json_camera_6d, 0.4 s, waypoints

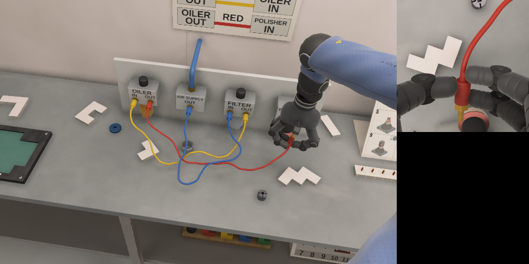R 287 41 1102, -4 67 74, -91 -34 25, 8, tips 0 -17 157, 15 11 160, -15 16 160. Base. Camera 1883, 3 -66 -75
{"arm": {"position": [0.287, 0.041, 1.102], "rotation": [-0.422, 0.660, -0.621, -0.906, -0.340, 0.254], "gripper": 0.008, "thumb": [0.000, -0.017, 0.157], "index": [0.015, 0.011, 0.160], "middle": [-0.015, 0.016, 0.160]}, "base": [0.000, 0.000, 0.000]}

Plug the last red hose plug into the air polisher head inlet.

{"arm": {"position": [0.304, 0.023, 1.154], "rotation": [-0.165, 0.728, -0.666, -0.986, -0.147, 0.083], "gripper": 0.000, "thumb": [0.000, 0.003, 0.144], "index": [0.015, -0.006, 0.149], "middle": [-0.015, -0.002, 0.149]}, "base": [0.000, 0.000, 0.000]}
